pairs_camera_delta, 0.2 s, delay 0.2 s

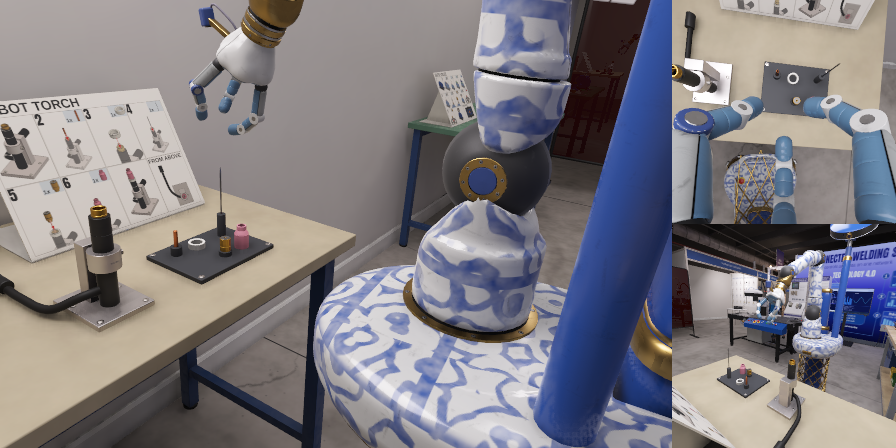R -183 -175 787, -50 62 60, 77 0 64, 43, tips 0 -30 147, 25 14 146, -25 14 146. Camera 450, 7 -92 -38

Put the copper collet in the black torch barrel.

position x=-11 y=+5 z=-2 rotation rx=+0.1 ry=+0.9 rz=+0.2 grip=+1 thumb thumb_x=+0 thumb_y=+0 thumb_z=+0 index index_x=+0 index_y=+0 index_z=+0 middle middle_x=+0 middle_y=+0 middle_z=+0
